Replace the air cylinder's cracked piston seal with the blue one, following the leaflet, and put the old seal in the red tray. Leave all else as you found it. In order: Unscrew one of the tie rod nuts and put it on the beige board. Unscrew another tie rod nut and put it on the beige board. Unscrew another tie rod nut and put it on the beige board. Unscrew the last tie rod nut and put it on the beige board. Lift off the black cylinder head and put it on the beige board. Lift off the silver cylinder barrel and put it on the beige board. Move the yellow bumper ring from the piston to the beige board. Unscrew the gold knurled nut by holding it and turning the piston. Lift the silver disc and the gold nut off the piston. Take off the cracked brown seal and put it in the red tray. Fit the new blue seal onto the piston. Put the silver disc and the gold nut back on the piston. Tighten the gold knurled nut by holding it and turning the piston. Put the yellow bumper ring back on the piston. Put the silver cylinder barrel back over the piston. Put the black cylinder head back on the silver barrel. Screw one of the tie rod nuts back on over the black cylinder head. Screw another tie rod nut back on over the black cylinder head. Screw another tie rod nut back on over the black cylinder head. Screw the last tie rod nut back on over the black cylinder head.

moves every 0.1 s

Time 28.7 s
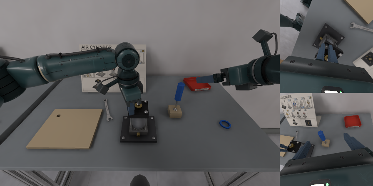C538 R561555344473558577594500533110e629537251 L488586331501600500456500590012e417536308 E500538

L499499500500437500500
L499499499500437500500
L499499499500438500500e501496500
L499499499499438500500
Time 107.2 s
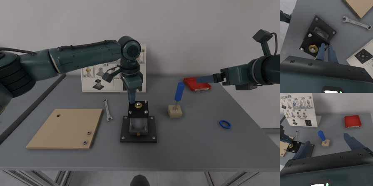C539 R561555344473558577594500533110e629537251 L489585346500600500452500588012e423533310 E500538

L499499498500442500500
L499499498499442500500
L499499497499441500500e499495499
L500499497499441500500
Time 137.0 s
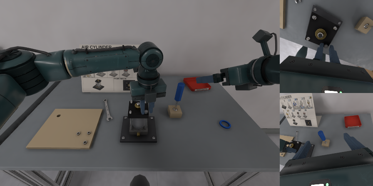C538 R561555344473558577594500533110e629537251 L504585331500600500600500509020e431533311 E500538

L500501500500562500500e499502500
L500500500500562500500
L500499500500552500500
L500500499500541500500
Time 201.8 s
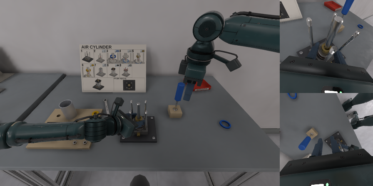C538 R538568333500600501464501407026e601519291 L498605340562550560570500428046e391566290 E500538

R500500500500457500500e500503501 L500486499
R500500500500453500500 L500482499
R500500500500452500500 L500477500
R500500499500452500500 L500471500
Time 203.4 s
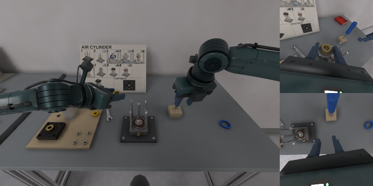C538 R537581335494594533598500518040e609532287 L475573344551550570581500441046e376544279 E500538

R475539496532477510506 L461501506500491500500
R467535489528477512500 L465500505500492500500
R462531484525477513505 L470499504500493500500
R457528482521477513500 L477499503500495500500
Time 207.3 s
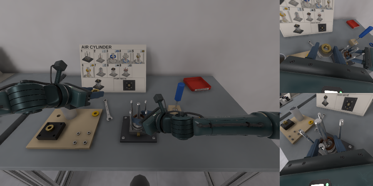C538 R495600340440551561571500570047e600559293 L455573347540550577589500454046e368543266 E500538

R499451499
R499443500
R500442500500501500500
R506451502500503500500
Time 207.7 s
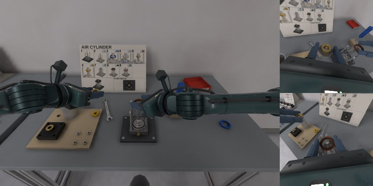C538 R495577339440551562572500569047e602544295 L455573347540550577589500454046e369543266 E500538

R514464505500507500500
R532479512500515500500
R548492516500522500500
R550498516500523500500
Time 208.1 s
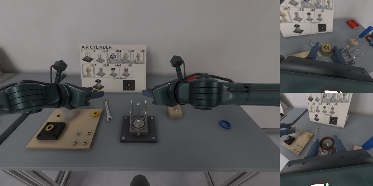C538 R510569344456551574586501551047e606538291 L455573347540550577589500454046e368543266 E500538

R541500514500520500500
R527500510500514500500
R516500506500508500500
R508500502501504500500
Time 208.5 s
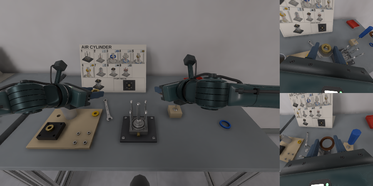C538 R520569348469551581594501535047e610539287 L455573347540550577589500454046e368543266 E500538

hold
hold
hold
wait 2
B509500500
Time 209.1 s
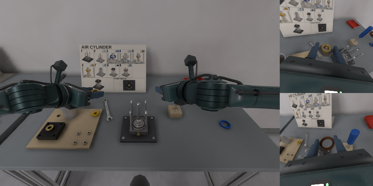C538 R520569348470550581594501534047e610539287 L455573347540550577589500454046e368543266 E500538

B525500500
B541500500
L500502504 B548500500
B547500500
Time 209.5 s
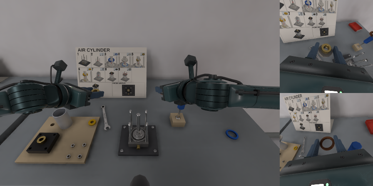C539 R520569347470550581594501534047e610539284 L455573347540550577589500454046e368543263 E500538

B535500500
B518500500
hold
hold
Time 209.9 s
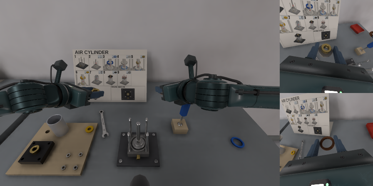C538 R520569348470550581594501535047e610539288 L455573347540550577589500454046e369543266 E500538

hold
hold
hold
hold
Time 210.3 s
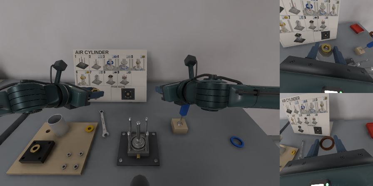C538 R520569348470550581594501534047e610539287 L455573347540550577589500454046e368543266 E500538

R509501507500501500500
R520503515499503499500
R532502524498505499500
R539499531498506499500
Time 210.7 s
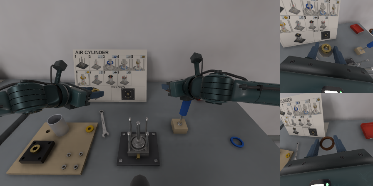C538 R530570355474552582595500530047e613539284 L455573347540550577589500454046e368543266 E500538

R543500534498506500500
R544502534498506500500
R545504533498507499500
R544505533498507499500
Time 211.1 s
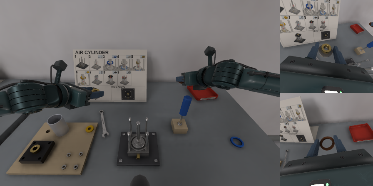C538 R548571369482555582598500521047e617538279 L455573347540550577589500454046e368543266 E500538

R545508534498507500500
R545511535498507500500
R543517533498507499500
R542522531498507499500
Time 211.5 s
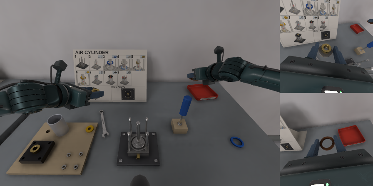C538 R566577383491557581599500511047e617540279 L455573347540550577589500454046e368543266 E500538

R541528527498507500500e496506506
R540531524498507500500e495506507
R538532525498506500500
R536532526498506500500
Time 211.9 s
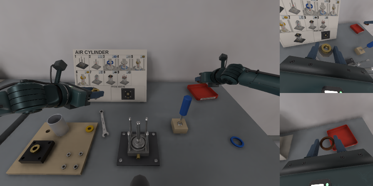C538 R583589394498560580600501502047e615542282 L455572347540550577589500454046e368543266 E500538

R535532526498507500500
R533531524498506499500
R524528519499504499500
R514525512499503500500
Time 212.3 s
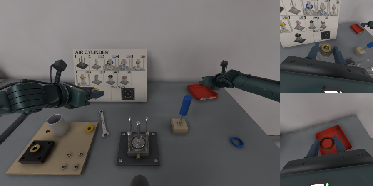C538 R595601403504562579600500495047e609547288 L455572347540550577589500454046e368543266 E500538

R506520506
R503513502
R501508501
hold
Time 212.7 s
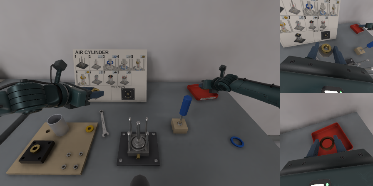C538 R596607404505562578600501493047e606550290 L455572347540550577589500454046e368543266 E500538

R499501500
hold
hold
hold
R503508506
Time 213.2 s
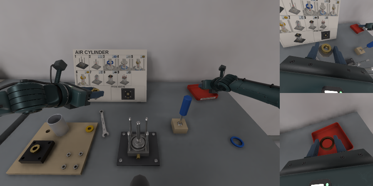C538 R596607404505562578600500494047e606550290 L455572347540550577589500454046e368543266 E500538

R505516512
R504523512
R502523508
R500520503
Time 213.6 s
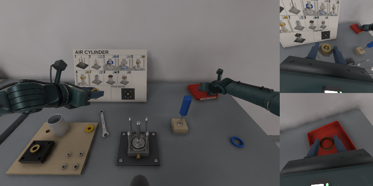C538 R598615408505562578600501494047e600555295 L455572347540550577589500454046e369543266 E500538

R500515501
R500508500
R500503500500500500514
R500500500500500500513
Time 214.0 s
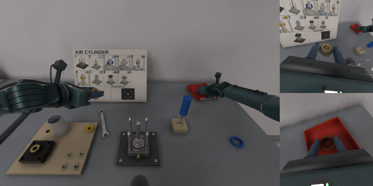C538 R598619408505562578600500494050e598558295 L455572347540550577589500454046e368543266 E500538

R500500500
hold
hold
hold
R500490500
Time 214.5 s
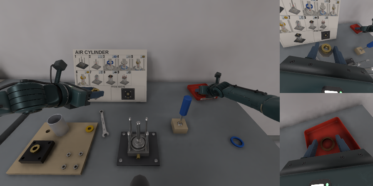C538 R598619408505562578600500494060e598558295 L455572347540550577589500454046e368543266 E500538

R500480500
R500475500
R500477500
R500482500
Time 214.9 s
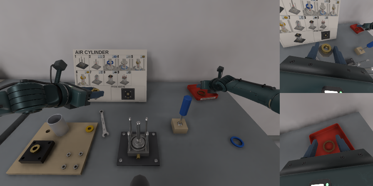C538 R598609408505562578600500493060e601553294 L455572347540550577589500454046e368543266 E500538

R500487500
R499494500
hold
R500500500
hold
B498500500
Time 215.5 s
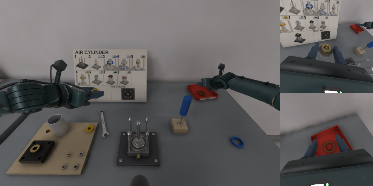C538 R598607408505562578600500494060e602552294 L455572347540550577589500454046e368543266 E500538

B490500500
B475500500
B460500499
B451500499
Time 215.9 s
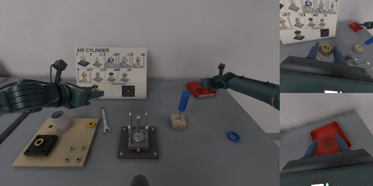C539 R597607408505562578600500494060e602552293 L455573347540550577589500454046e369543266 E500538

B454500499
B465500500
B482500500
hold
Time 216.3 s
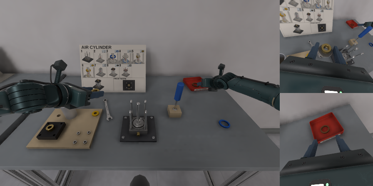C538 R598606408505562578600500494060e602552295 L455572347540550577589500454046e369543267 E500538

hold
hold
hold
hold
